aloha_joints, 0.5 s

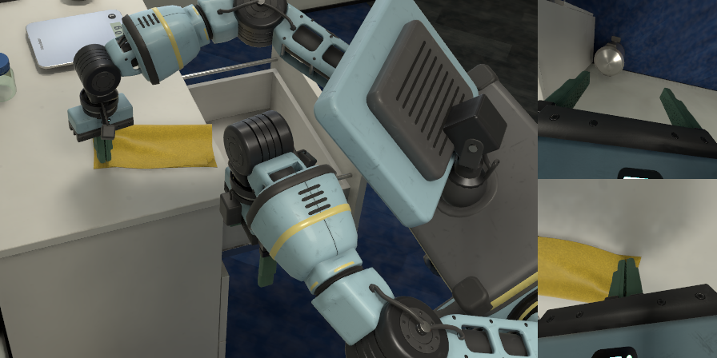R joints -22 125 38 70 116 -75 84, 572 -522 849, 1 0 -100, 99 16 1, 1. L joints 147 2 -75 75 -70 110 -100, 465 -42 1069, 0 0 -100, 0 100 0, 110. Torso joints 291. Camera 813 730 2064, -30 -64 -71, -93 37 6
[2.574, 0.035, -1.314, 1.316, -1.227, 1.915, -1.745, 1.00, -0.386, 2.186, 0.663, 1.225, 2.028, -1.311, 1.475, 0.01, 0.291]

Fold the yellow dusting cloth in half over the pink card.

[2.574, 0.035, -1.314, 1.316, -1.227, 1.915, -1.745, 1.00, -0.416, 2.198, 0.671, 1.223, 2.029, -1.291, 1.433, 0.23, 0.291]
